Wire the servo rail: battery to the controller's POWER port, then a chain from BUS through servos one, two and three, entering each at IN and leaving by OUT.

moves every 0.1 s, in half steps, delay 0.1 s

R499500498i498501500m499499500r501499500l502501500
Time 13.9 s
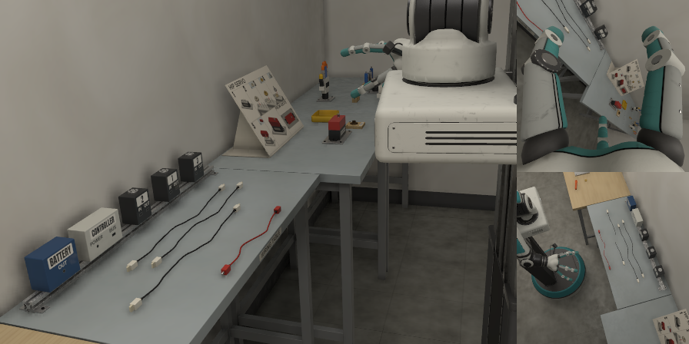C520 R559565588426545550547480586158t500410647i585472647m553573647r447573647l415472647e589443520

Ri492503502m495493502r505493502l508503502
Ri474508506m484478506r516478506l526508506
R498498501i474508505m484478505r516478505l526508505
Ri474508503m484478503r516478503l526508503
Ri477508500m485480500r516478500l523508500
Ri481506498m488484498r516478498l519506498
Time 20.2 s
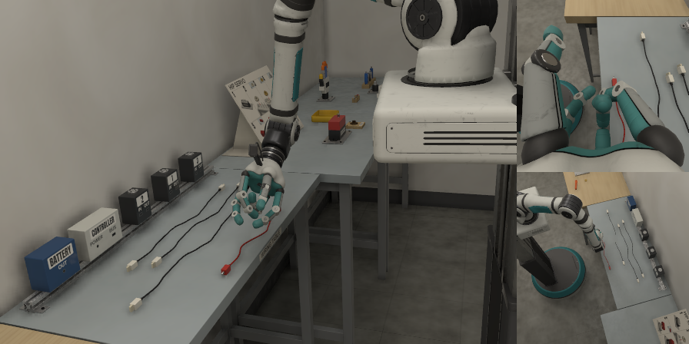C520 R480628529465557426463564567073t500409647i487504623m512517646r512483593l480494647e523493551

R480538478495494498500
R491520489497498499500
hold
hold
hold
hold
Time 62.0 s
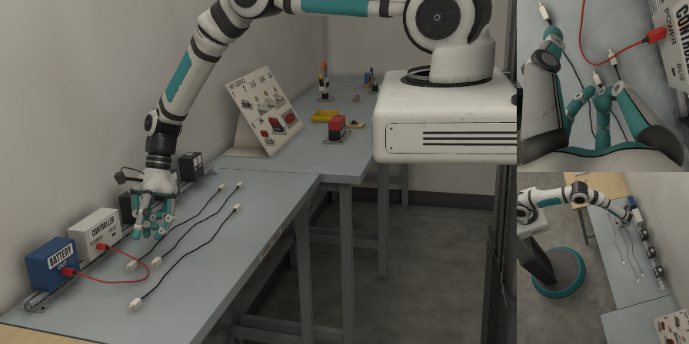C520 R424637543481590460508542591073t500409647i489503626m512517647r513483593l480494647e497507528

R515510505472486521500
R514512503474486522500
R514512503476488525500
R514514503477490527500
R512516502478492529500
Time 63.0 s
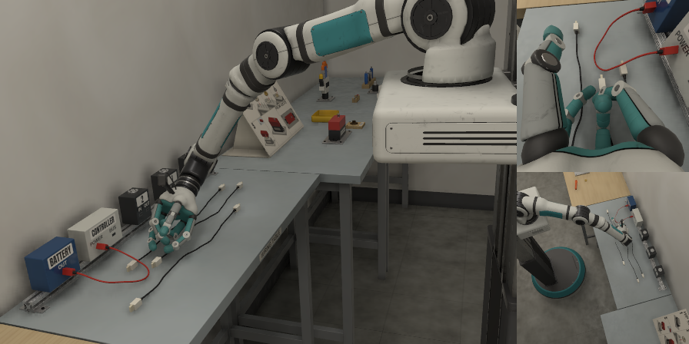C520 R428645543463556426469568567073t500409647i489503626m512517647r513483593l480494647e507539540

hold
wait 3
R501498497
R500498496
hold
hold
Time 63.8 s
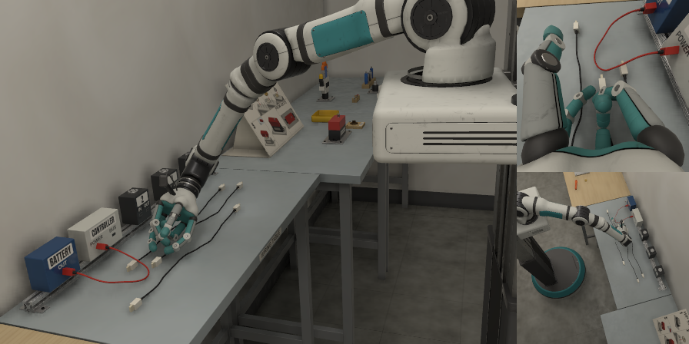C520 R428645542462556426468567567073t500409647i489503626m512517647r513483593l480494647e507539540

hold
R500502496502496499500
R499508492502494499500
R497512488502492499500
R496514491502492499500
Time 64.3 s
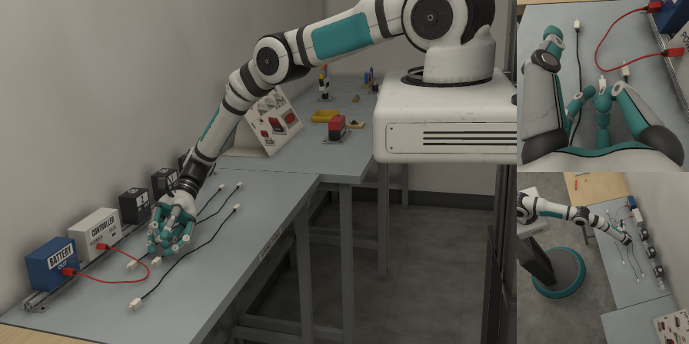C520 R428647541465556425466567566073t500409647i489503626m512517647r513483593l480494647e507541539

R496514495504492498500
R500512496504492498500
R501506497
hold
hold
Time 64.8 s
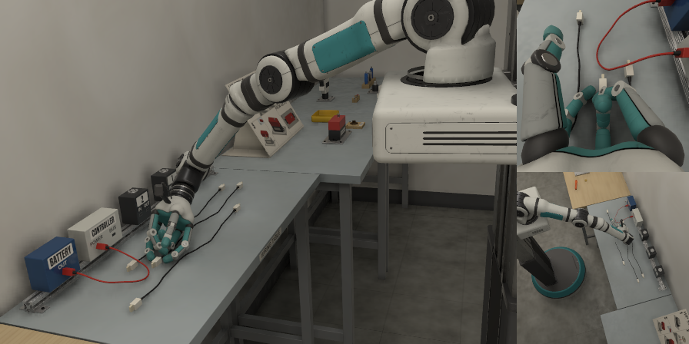C520 R427650540470558425463566566073t500409647i489503626m512517647r513483593l480494647e508550536

hold
Rm495493500l508503500
hold
hold
hold
Rm498497498l504501499
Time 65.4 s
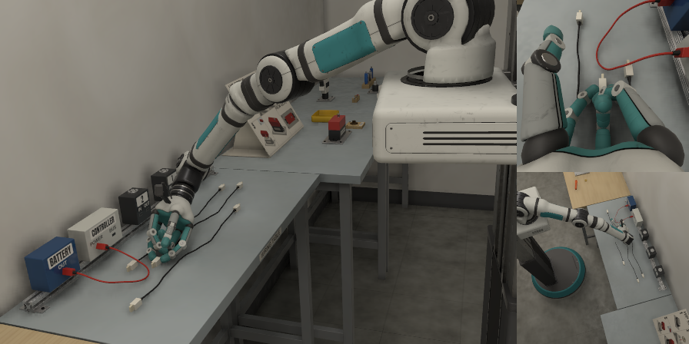C520 R427650540470558425463566566068t500409647i489503626m508511648r513483593l486496648e508550536

Rm497496497l505502498
Rm496495496l507502497
Rm495495495l508503496
Rm494495495l508504495
Rm493495495l508505494
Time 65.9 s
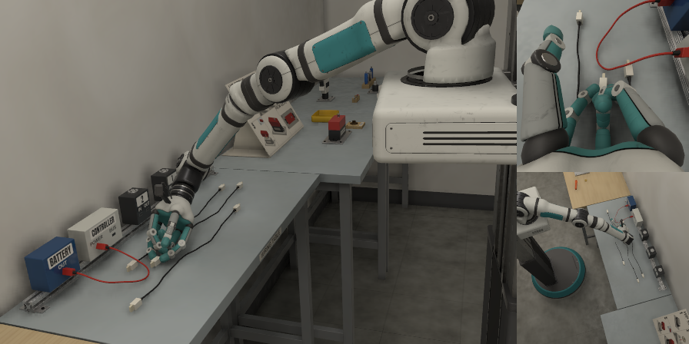C520 R427650540470558425463566566068t500409647i489503626m508510646r513483593l488495647e508550536

hold
hold
Rm498500501l513506494
Rm497500501l514507493
Rm495498501
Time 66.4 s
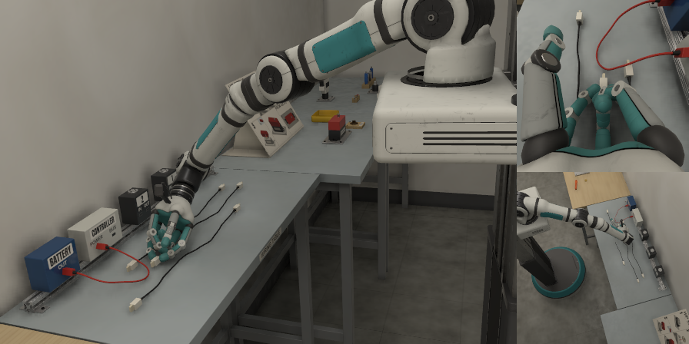C520 R427650540470558425463566566069t500409647i489503626m510512648r513483593l491496646e508550536

Rm491494497
Rm489489493
Rl508506495
hold
hold
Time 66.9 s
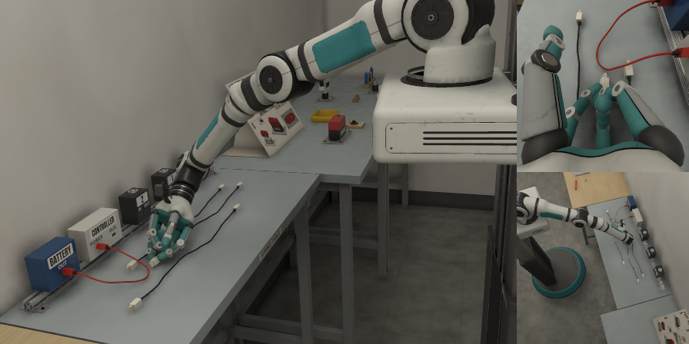C520 R427650540470558425463566566070t500409647i489503626m509514650r513483593l494496646e508550536

hold
R504480500497504499500
R504466505492510497500
R502464506484516494500
R503474503477522492500
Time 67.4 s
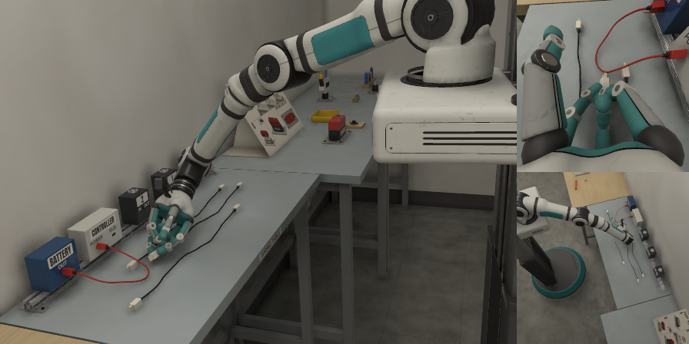C520 R427646541467556424468569565070t500409647i489503626m509514650r513483593l494496646e507545538

R502476504477526492500
R502480504476528490500
R501482502475528491500
R502486504475526493500
R500486504477526492500
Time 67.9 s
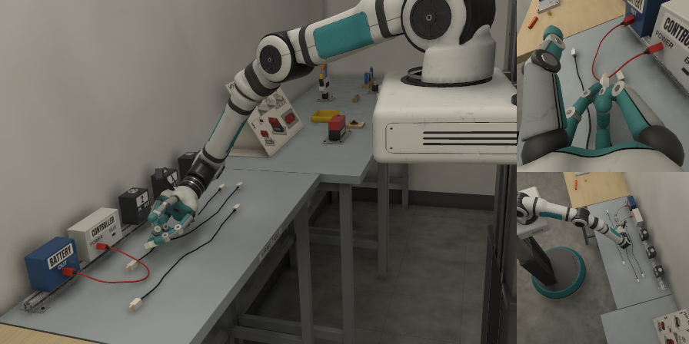C520 R427640542452542423489584552070t500409647i489503626m509514650r513483593l494496646e509541541

R500488504476528490500
R498490505477528492500
R498490505475526493500
R496490506475526493500
R496492506476528490500
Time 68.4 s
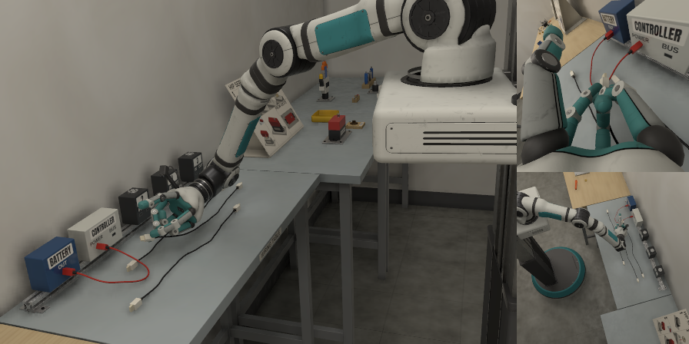C520 R425637544436530429508594532070t500409647i489503626m509514650r513483593l494496646e510539544

R496494506476528490500
R496494506477526492500
R494496507477526492500
R492496506477528492500
R492496506477528492500
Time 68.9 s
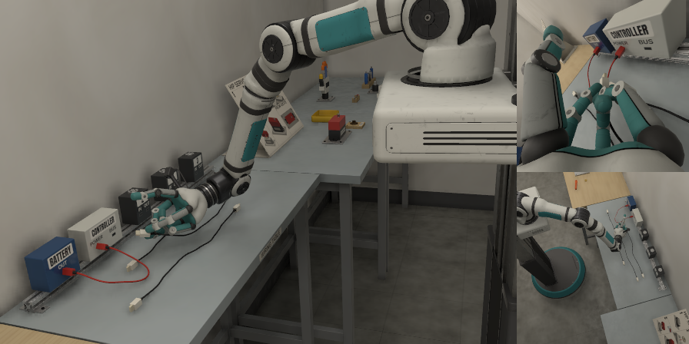C520 R423636547421521442521597507070t500409647i489503626m509514650r513483593l494496646e510536545

R492498506476526490500
R490500507476526490500
R488502507477528492500
R486502508477528492500
R484504509477528492500
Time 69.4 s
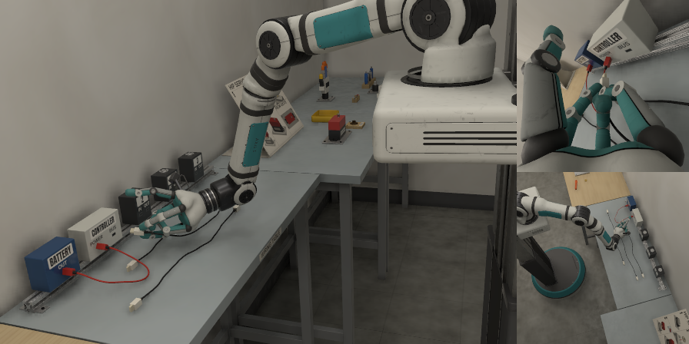C520 R419636549410518459528594479070t500409647i489503626m509514650r513483593l494496646e509534543

R482506510476528490500
R480508509476526490500
R478510509477524492500
R476512510480524493500
R480510509487518495500
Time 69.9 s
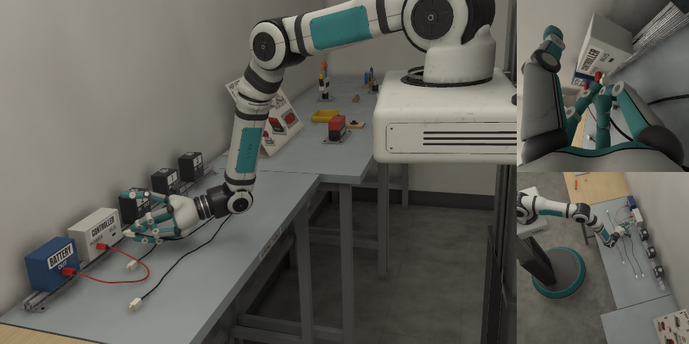C520 R413639553404519478527584452070t500409647i489503626m509514650r513483593l494496646e506534540

R486506504492512497500
R494502502
hold
R502498499500500500500
hold
R500498500
R496498502
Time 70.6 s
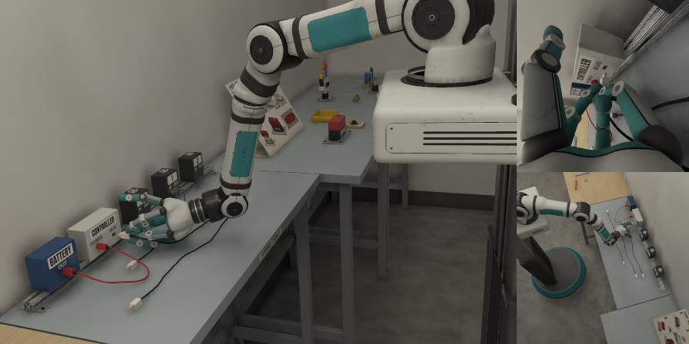C520 R410641554403520484525580446070t500409647i489503626m509514650r513483593l494496646e504535537

R493500505499498503500
R491500508500496504500
R491500510
R496498506501500502500
R500496500501500502500
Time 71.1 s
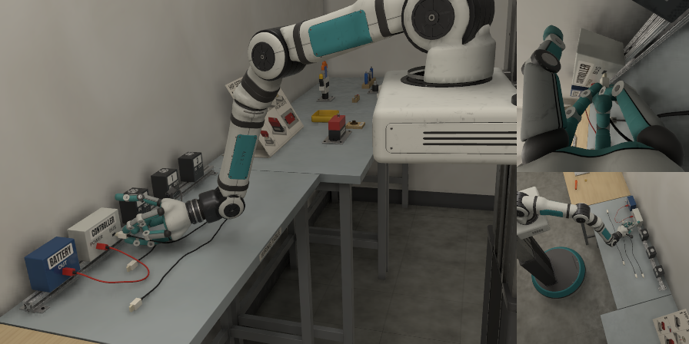C520 R408641556403518482525581446070t500409647i489503626m509514650r513483593l494496646e505539537

hold
R502498499
hold
R499498498
R495498498
R494500496
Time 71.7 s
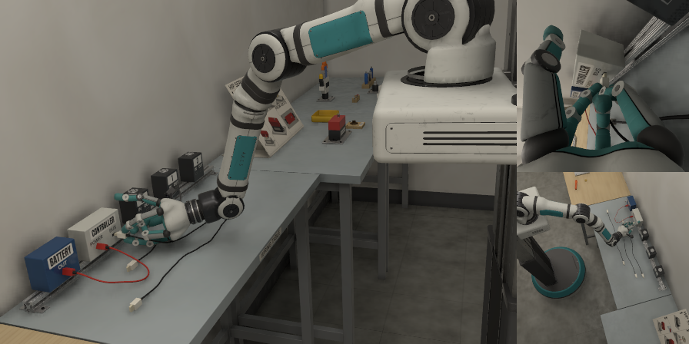C520 R407641556403517482524581446070t500409647i489503626m509514650r513483593l494496646e505540537

R495500498
R496498500
R496498502
R495498504
R493498505
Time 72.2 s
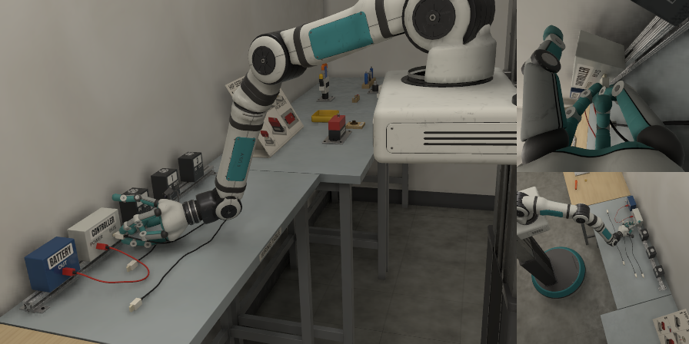C520 R406641556403517482524581446070t500409647i489503626m508514650r513483593l494496646e504541537

R494496502
hold
hold
hold
Ri506498509
hold
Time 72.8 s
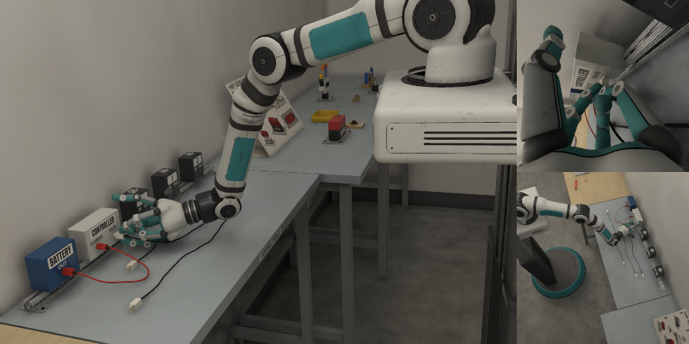C520 R405641556403517482524581446070t500409647i489503626m508515650r513483593l494496646e504541537

hold
Rm493489494
Ri503498503l508508494
hold
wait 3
R494496500
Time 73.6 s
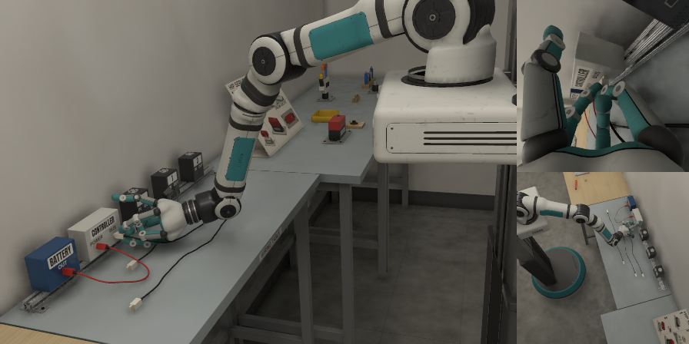C520 R405641556403518482524581446070t500409647i492504632m507515650r513483593l494495646e504541537

R490496502
R488496503
R491496504i505496506
R489496505i508493509
R486496504i512490512
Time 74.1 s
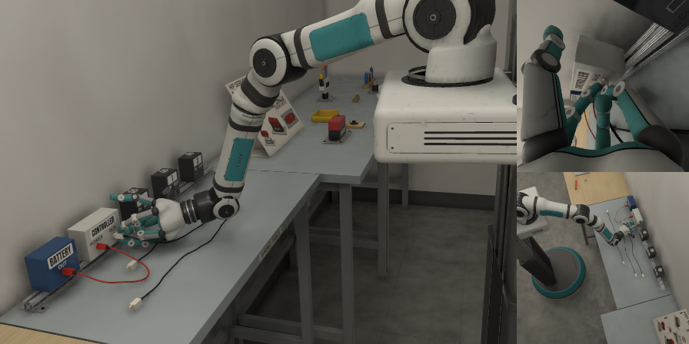C520 R404641557403518482524581446070t500409647i491505631m507515650r513483593l494495646e504542536

R484496504i514487513
R482496503i517485514
Ri518484514
hold
hold
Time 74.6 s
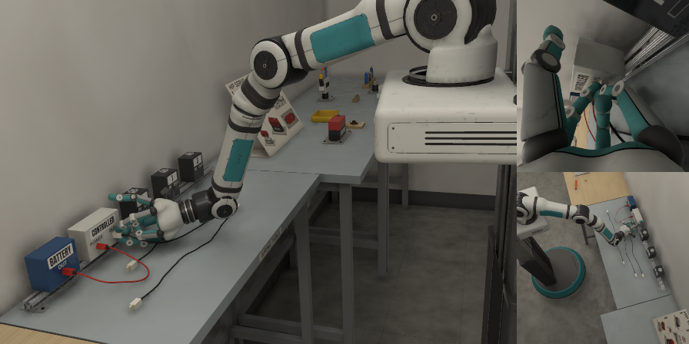C520 R403641557403518482525581446069t500409647i491502632m507514649r513483593l494493646e505543536

hold
R492494501
R497494499
R502496499
R506496498
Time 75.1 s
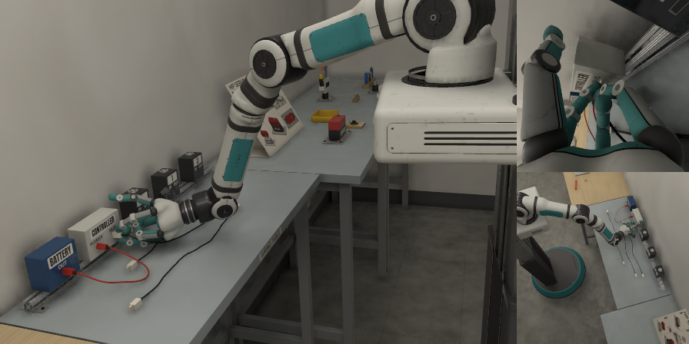C520 R403641557403518482524581446069t500409647i492501632m507513649r513483593l494492646e504542536

R507494497i504501504
R507494497
Ri502501502
Ri504499504
Ri505498506
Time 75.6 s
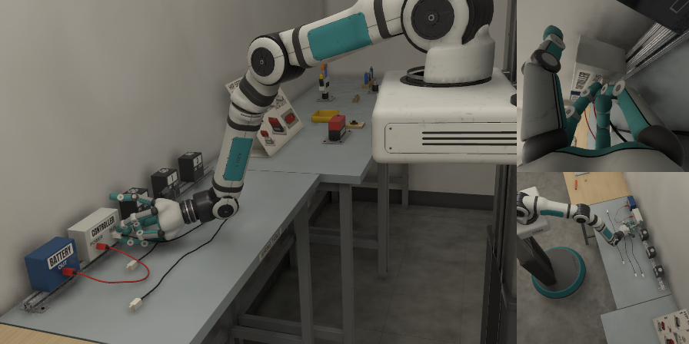C520 R404641556403517483524581446070t500409647i493503633m508514650r513483593l494494646e504541536

Ri507496507
Ri496500493m504503499l492502500
Ri495500492m509507500l488500501
Rm510507500l488500501
Rm507507499l488498501
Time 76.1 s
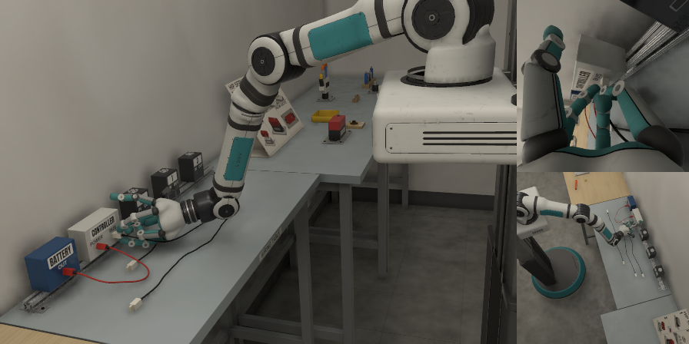C520 R404641556403517483524581446074t500409647i489503627m514517650r513483593l487495646e504541536

Rm498499497l494499501
Ri499500499m495497497l498500500
Rm492494497l501500500
Rm495496498
Rm499499500
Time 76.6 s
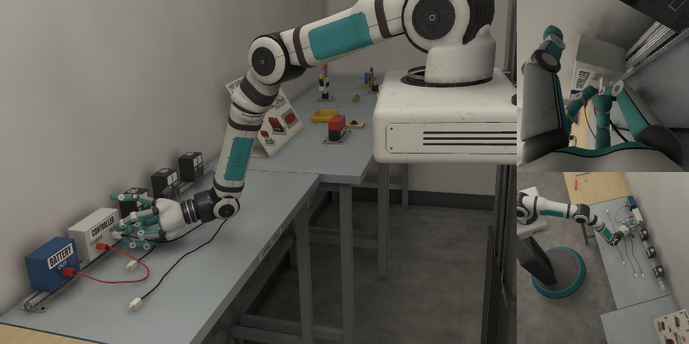C520 R404641556403517482524581446072t500409647i488503626m511516646r513483593l480494647e504541536

hold
hold
R517492508
R531486517
R541478520
R545472514
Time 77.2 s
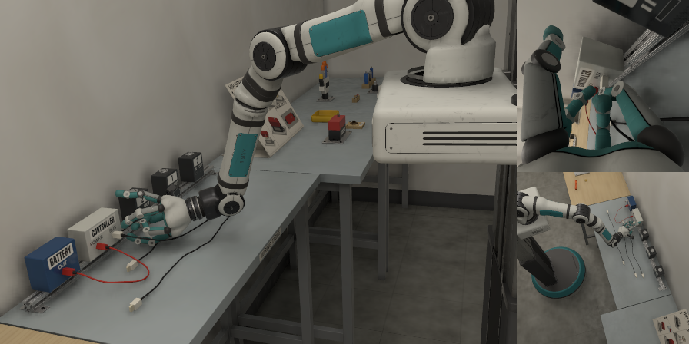C520 R409639559403517483524581446072t500409647i488503626m511516646r513483593l480494647e505539538

R548458499
R548444486
R539446479
R526458480
R514476487
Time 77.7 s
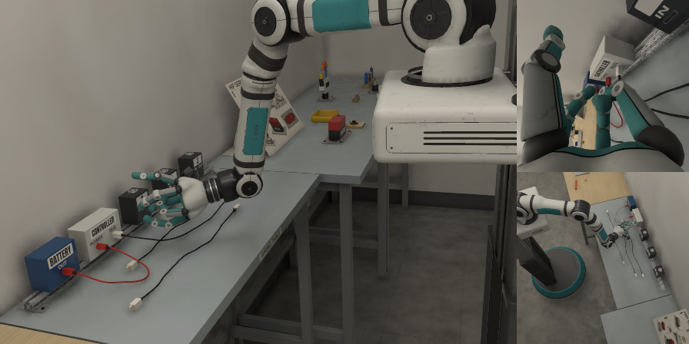C520 R420628557403518483524581446072t500409647i488503626m511516646r513483593l481494647e507523543

hold
hold
hold
hold
R501498497 B499493500
B498482500
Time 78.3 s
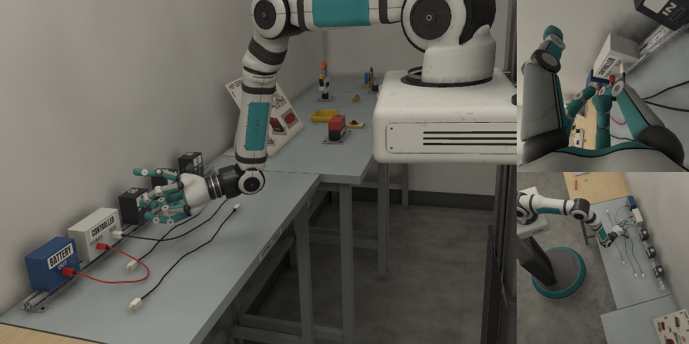C520 R421626556403517483524581446072t500409647i488503626m511516646r513483593l481494647e507519543

B496470501
B494460501
B493451501
B493446501
B493444501
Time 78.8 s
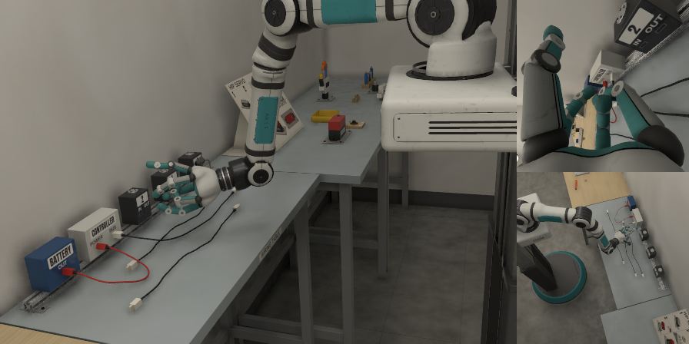C520 R428626572403517482524581446072t500409647i488503626m511516646r513483593l481494647e514519559

B493446501
B493450501
B494456501
B495465500
B497477500
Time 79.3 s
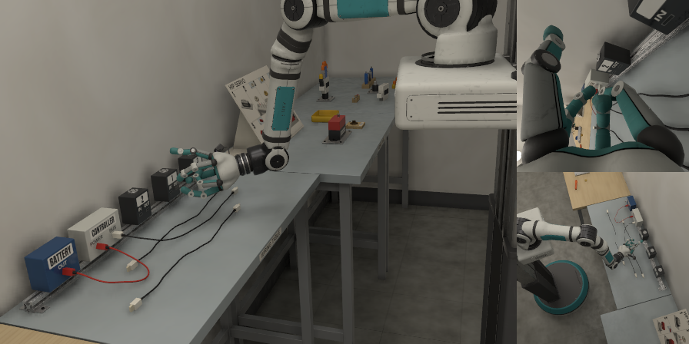C520 R438626598403517482524581446072t500409647i488503626m511516646r513483593l481494647e525519585

B499490500
hold
hold
hold
hold
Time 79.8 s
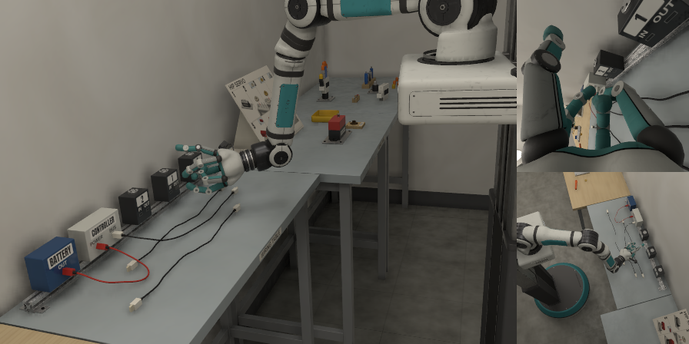C520 R440626602403517482525581447072t500409647i488503626m511516646r513483593l481494647e527519591

hold
hold
hold
R506490504500502489500
R508482509497504477500
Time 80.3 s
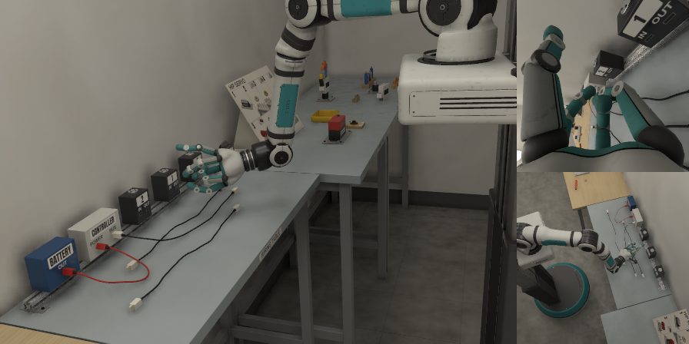C520 R441626603403517482524581446072t500409647i488503626m511516646r513483593l481494647e527519591

R513482514498506470500
R515490515499508466500
R513494516500510463500
R513496516501510462500
R513498516504510464500
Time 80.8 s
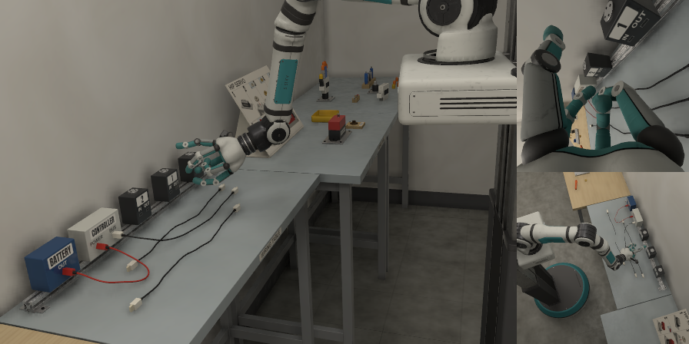C520 R444624607410543488542571443072t500409647i488503626m511516647r513483593l481494647e528503589

R514500518505512465500
R516500517505512465500
R514500518507514465500
R514502518509514466500
R515504515510514467500
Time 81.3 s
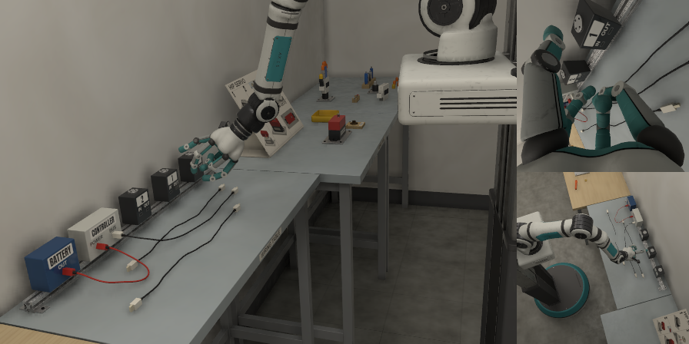C520 R448625613428570500556557440072t500409647i488503626m511516647r513483593l481494647e528490584

R514506518511518469500
R514506518513520469500
R514506518514520470500
R513506516512520473500
R513510516512522473500
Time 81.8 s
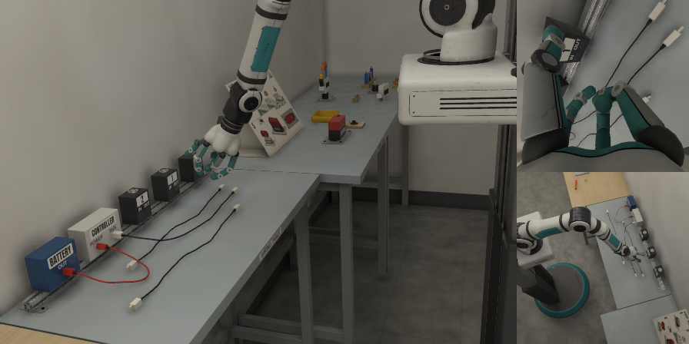C520 R452628619453586518561547436072t500409647i488503626m511516647r513483593l481494647e525486577

R514510518515524474500
R514510518518524475500
R512510519520524476500
R514512518521522478500
R514514518522522480500
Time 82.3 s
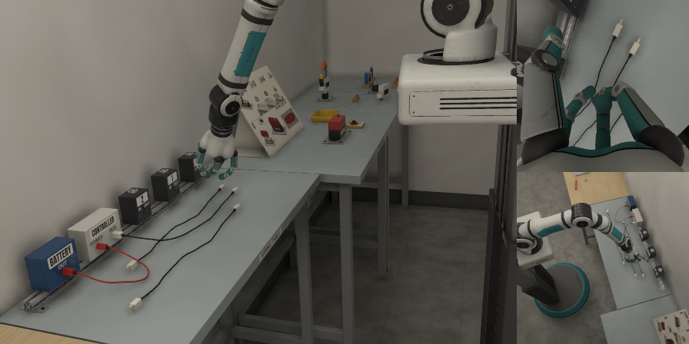C520 R456631624480590538557543430072t500409647i488503626m511516647r513483593l481494647e520491572

R514516518524520479500
R514516518525520481500
R514518518525522483500
R514520518528522484500
R514520518529520486500
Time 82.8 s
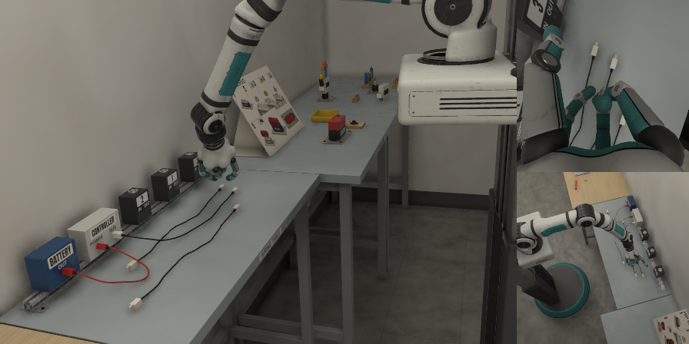C520 R460635630505581559551549429072t500409647i488503626m511516647r513483593l481494647e513503567

R515522520528520490500
R515526520529522492500
R515528520528520495500
R511530517523516497500
R510528513515510500500
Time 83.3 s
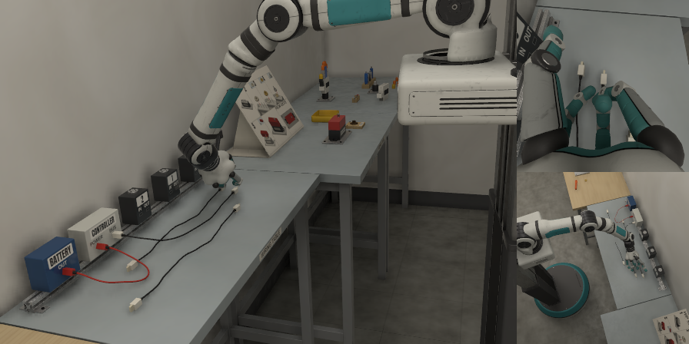C520 R464641636526562574542562434072t500409647i488503626m511516647r513483593l481494647e510525564

R508516508
hold
R502498499500500500500
R502498499
hold
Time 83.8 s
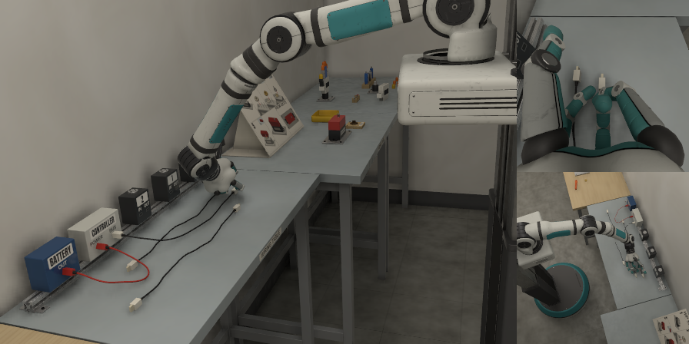C520 R466645638529557577539567436072t500409647i488503626m511516647r513483593l481494647e511534564

hold
hold
R503498501
R501498502
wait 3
R504506505
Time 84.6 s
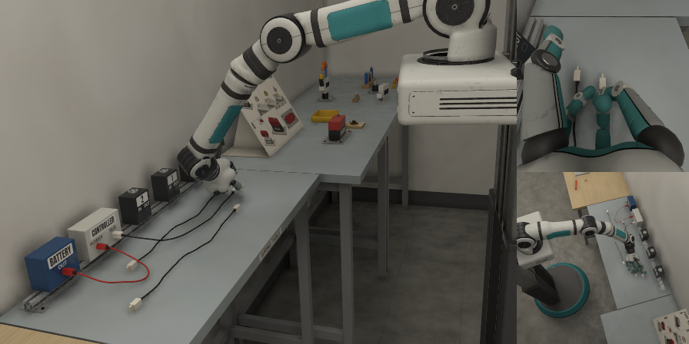C520 R465645638529557577539567436072t500409647i488503626m511516647r513483593l481494647e511534564

R507512510500502500500
R507514512
R505512511
R505514507
R505514502500502500500
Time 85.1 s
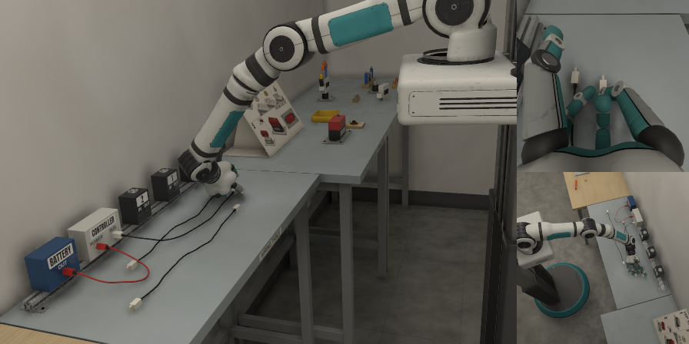C520 R466649641530557577538566436072t500409647i488503626m511516647r513483593l481494647e512539565

R503506501
hold
hold
R502498499m496494500l508503500
hold
hold
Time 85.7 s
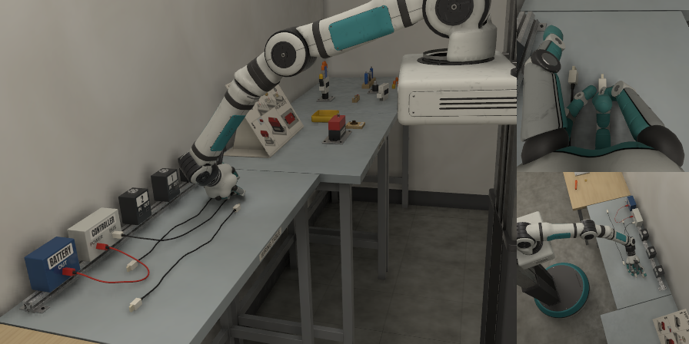C520 R466650641531557576538566435070t500409647i488503626m510514647r513483593l484495647e513542565

hold
Rm498497499l503501499
Rm496495499l504501499
Rm495494498l506502498
Rm494493497l507503497
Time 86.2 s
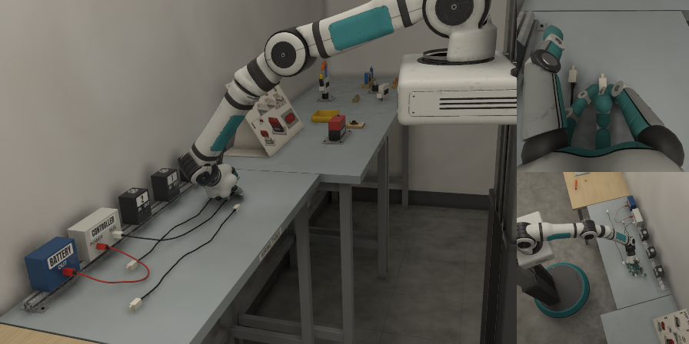C520 R466650641531557576538566435068t500409647i488503626m508510648r513483593l487495648e513542565

Rm493494495l508504495
Rm493494494l508505494
hold
hold
Rm499501499l515507493
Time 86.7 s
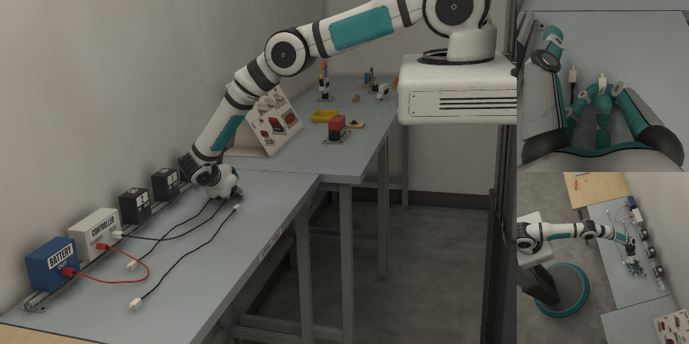C520 R466650641531557576538566435067t500409647i488503626m508509647r513483593l488495647e513542565

Rm498502499l516507492
hold
Rm492496496
Rm488491494
hold
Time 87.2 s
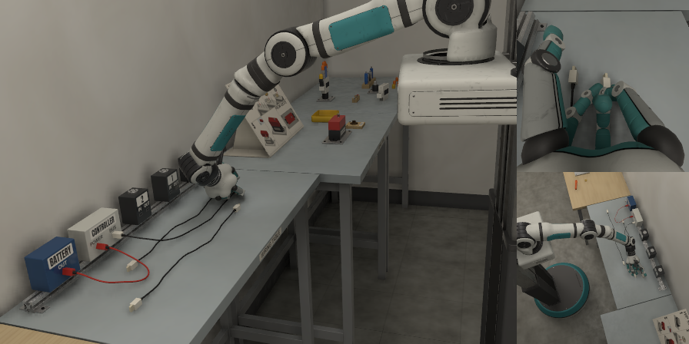C520 R466650641531557576538566435071t500409647i488504625m511515649r513483593l495496645e513542565

hold
hold
hold
R498478496496498502500
R497458493492494501500
R495454489484486503500
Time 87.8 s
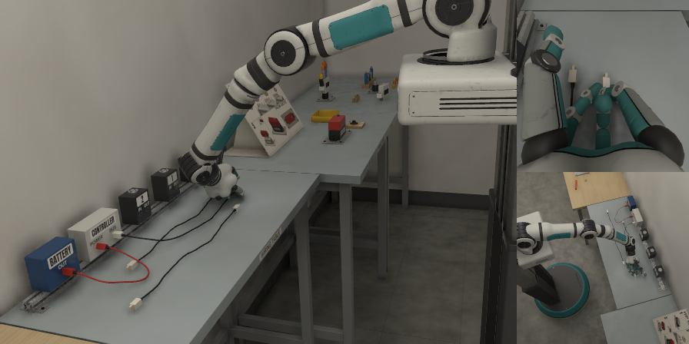C520 R466649640530558576538566435070t500409647i488503625m509514649r513483593l494495646e512539565

R496466486474480505500
R494472485471478508500
R494478485470478511500
R492482486471480514500
R492484486472480516500
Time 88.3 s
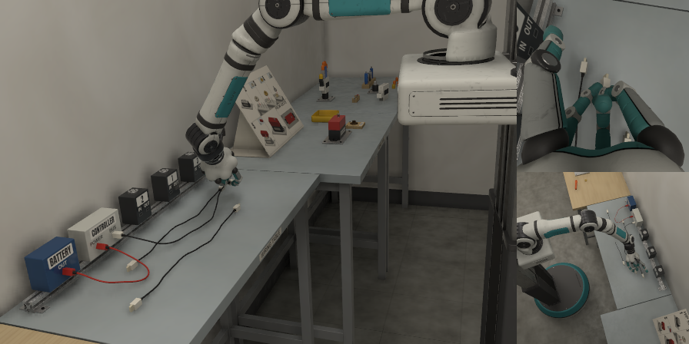C520 R463641636514574566547553430070t500409647i488503625m508515649r513483593l494495646e512514568

R492486486475478517500
R493488488475480519500
R492490486476480521500
R490490487477480523500
R490490487478478525500
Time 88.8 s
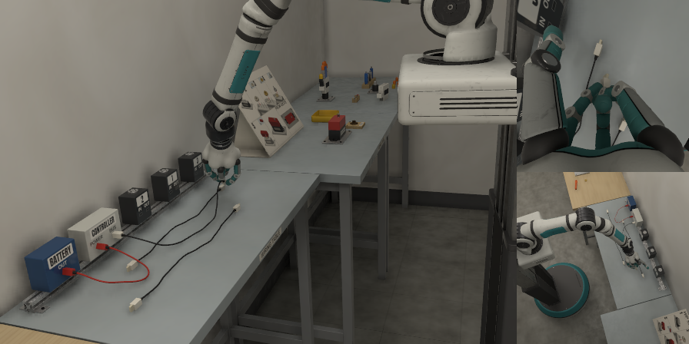C520 R460638632489588547553545428070t500409647i488503625m508515649r513483593l494495646e517500574

R490492487480478526500
R490494487480480526500
R489496485481480527500
R489496485484480529500
R489496485486480530500
